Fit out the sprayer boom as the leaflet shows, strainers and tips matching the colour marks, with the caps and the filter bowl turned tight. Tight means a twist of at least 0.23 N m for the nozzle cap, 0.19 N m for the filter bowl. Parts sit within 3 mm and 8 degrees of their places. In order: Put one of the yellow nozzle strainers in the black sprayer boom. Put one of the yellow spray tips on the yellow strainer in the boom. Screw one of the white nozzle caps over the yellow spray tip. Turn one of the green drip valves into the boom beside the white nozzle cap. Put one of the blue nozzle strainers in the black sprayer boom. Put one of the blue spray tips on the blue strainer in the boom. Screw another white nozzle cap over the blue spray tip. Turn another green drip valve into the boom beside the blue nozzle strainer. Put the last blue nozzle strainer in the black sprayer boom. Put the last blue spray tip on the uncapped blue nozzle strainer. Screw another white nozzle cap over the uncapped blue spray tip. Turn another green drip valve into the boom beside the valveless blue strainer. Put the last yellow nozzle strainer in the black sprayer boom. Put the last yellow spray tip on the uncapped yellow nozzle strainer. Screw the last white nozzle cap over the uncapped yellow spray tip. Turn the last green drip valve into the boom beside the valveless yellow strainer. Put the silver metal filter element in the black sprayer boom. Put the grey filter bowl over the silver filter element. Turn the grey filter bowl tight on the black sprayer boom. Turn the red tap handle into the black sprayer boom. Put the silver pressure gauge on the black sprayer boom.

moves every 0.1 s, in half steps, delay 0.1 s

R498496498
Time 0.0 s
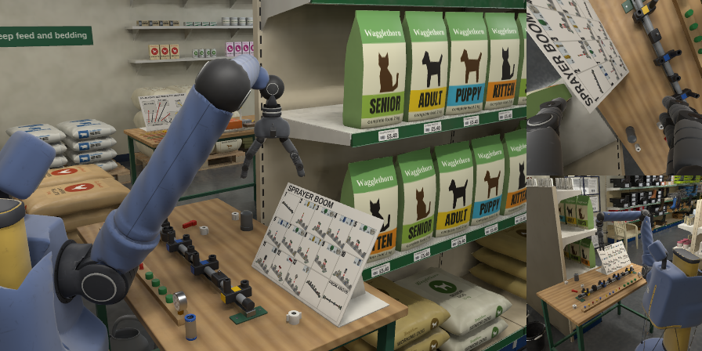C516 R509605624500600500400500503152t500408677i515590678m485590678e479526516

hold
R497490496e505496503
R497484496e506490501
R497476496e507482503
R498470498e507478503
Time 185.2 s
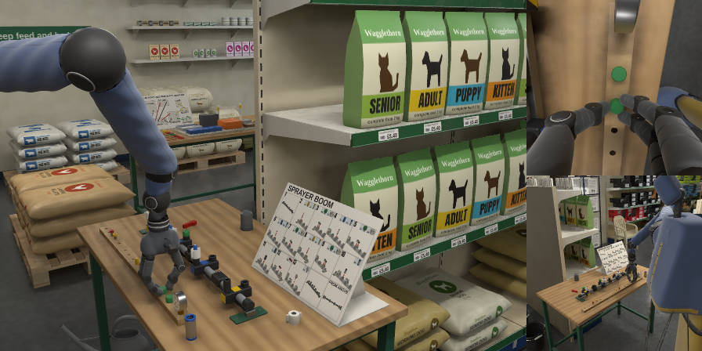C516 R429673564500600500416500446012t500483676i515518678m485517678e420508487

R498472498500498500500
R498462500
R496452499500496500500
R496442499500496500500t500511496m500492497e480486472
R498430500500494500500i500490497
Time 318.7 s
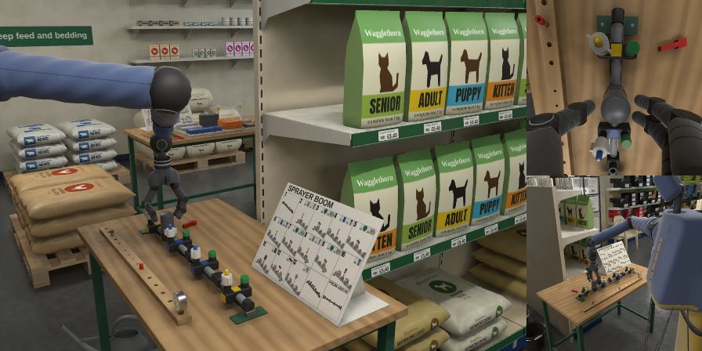C516 R414654658499600500586501551063t500457676i515542678m485542678e440532560

hold
R498496498500498500500
R500496498500486500500
R500496498500472500500
R498498498500454498500
R498498498500438498500
R498496498500420500500e500494500
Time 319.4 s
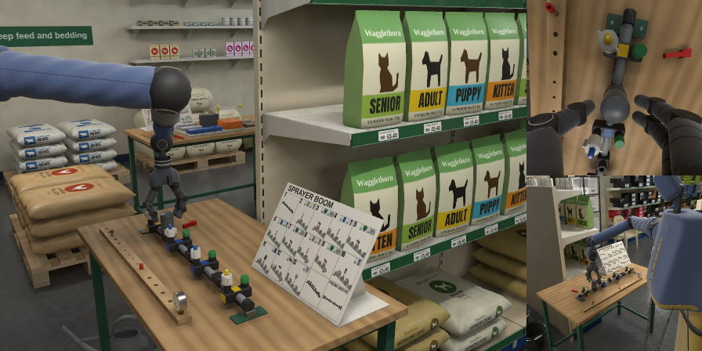C516 R414654658500600500574500567063t500456676i515542678m485542678e440532560

R497496496500410500500
R497496496500406500500
R497498496500404500500
R500496500500404500500
R500496500500406500500
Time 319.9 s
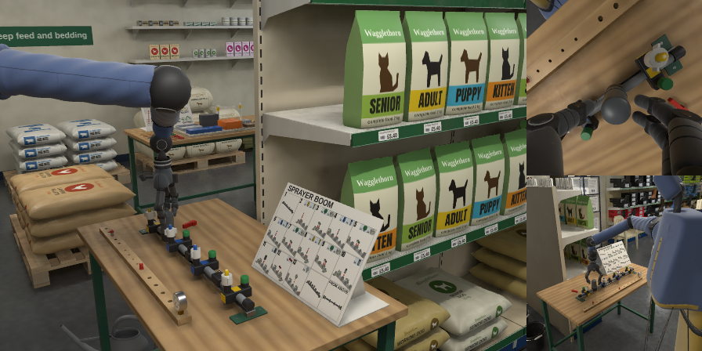C516 R414654658500600500502500600063t500456676i515542678m485542678e440531560

R500496500500406500500
R500496498500404500500e502492500
R498496498500406500500
R498494500500406500500
R498496498500404500500
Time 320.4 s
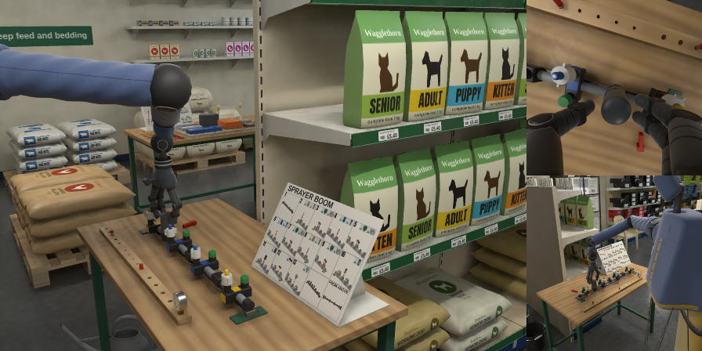C516 R415654658500600500424500565063t500456676i515542678m485542678e440530560

R500498498500404500500
R498498500500406500500
R498496500502406500500
R498496500502404500500e500494502
R498496500500406500500
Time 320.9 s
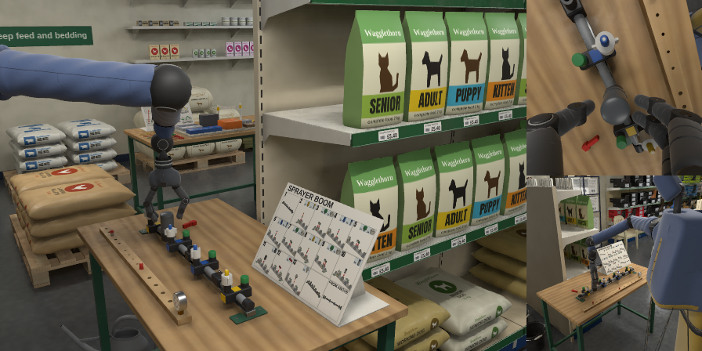C516 R415654658500600500402500482063t500456676i515542678m485542678e440530560

R496496501500404500500
R496498499500410500500
R496498499500422500500
R496496499500440500500
R498496498502456500500
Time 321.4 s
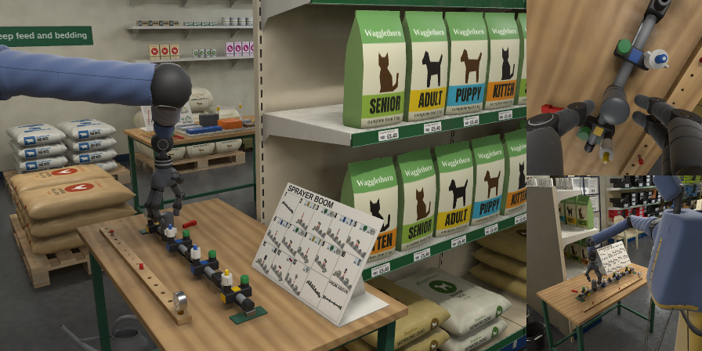C516 R414654658500600500447499415063t500456676i515542678m485542678e440530561

R498496498502472500500
hold
hold
Ri500499500m500499500
Rt500505501i500495500m500495500
hold
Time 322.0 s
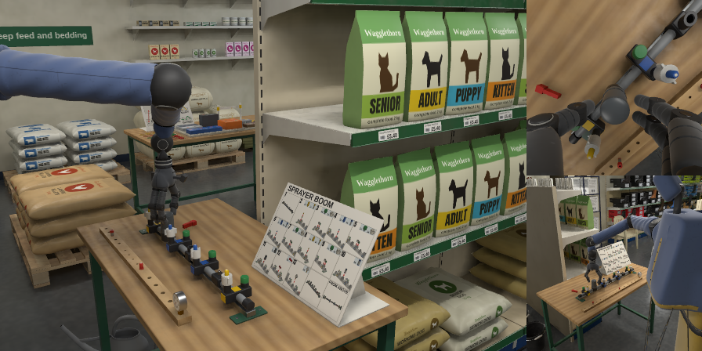C516 R414654659500600500467500406063t500456676i515542678m485542678e440530561

Ri500495500m500495500
Rt500505500i500495500m500495500
Rt500506500i500495500m500495500
Rt500506500i500494500m500495500
Rt500506500i500494500m500495500
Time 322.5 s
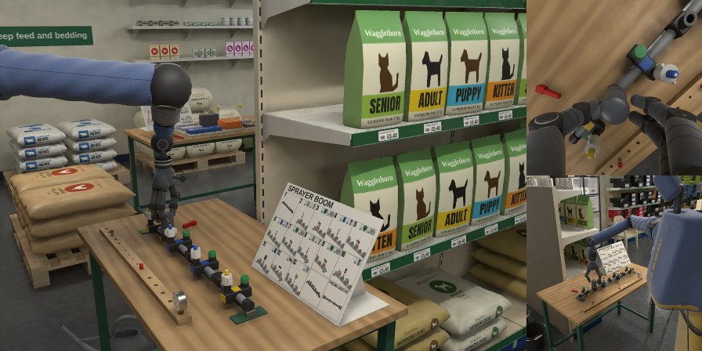C516 R414654659500600500467500406049t500464677i515535678m485535678e440530561

Rt500501500i500495500m500495500
Ri500494500m500495500
Rt500502499i500499499m500499499
Rt500509498i500496499m500496499
Rt500515496i500492498m500492498
Rt500518495i500489497m500488497
Rt500516495i500489497
Rt500516495i500488497m500488497
hold
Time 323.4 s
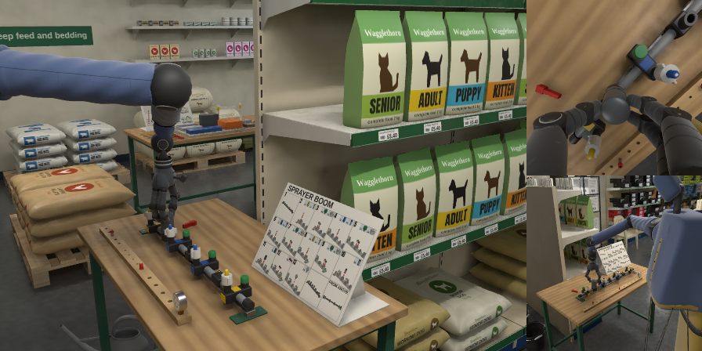C516 R415654659500600500467500406039t500469677i515529678m485531678e440530561

hold
R498496498500510500500
R498496498500522500500
R497496496500534498500
R497496496500546498500e500496502
R498496498500558500500
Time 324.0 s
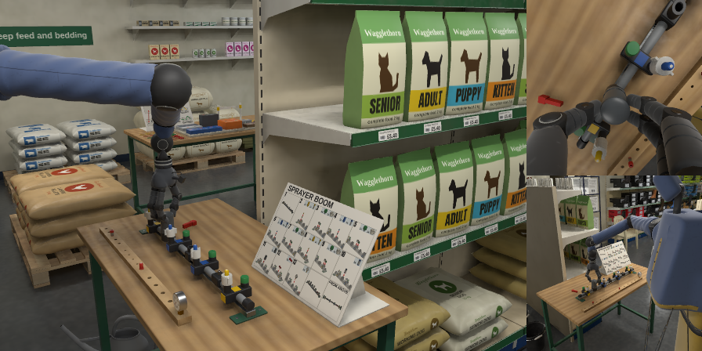C516 R415654659500600500450500414038t500469677i515529678m485531678e440530561

R498496498500566500500
R498496498500568500500
R498496498500568500500
R498496498500570500500
R498496498500570500500
